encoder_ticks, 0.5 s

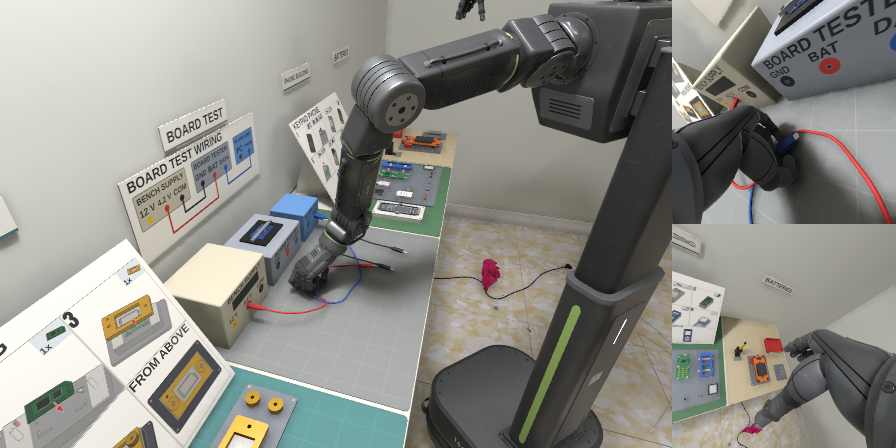R joints 122 33 -97 94 85 -81 62, 560 -97 518, 0 0 -100, 100 0 0, 81, tips 13 -10 103, 18 89 104, 3 89 105, -11 90 102, -24 88 86. L joints 37 86 -107 91 -159 45 -29, 214 617 0, 0 1 -100, -6 -100 -1, 12, tips 14 -23 91, 14 -57 92, 5 -36 62, -8 -34 55, -18 -33 50. Torso joints 877. Base. Camera -430 883 596, 76 -39 -52, -47 -89 -1
3435,2419,950,3118,3015,1125,2755,81,13,-10,103,18,89,104,3,89,105,-11,90,102,-24,88,86,2471,3029,830,3085,235,2561,1719,12,14,-23,91,14,-57,92,5,-36,62,-8,-34,55,-18,-33,50,877,0,0,2048

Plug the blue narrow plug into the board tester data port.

3436,2418,950,3117,3015,1124,2755,81,13,-10,103,18,89,104,3,89,105,-11,90,102,-24,88,86,2470,3027,830,3092,234,2567,1723,11,14,-23,90,13,-55,92,5,-36,62,-9,-34,55,-18,-33,49,877,0,0,2048
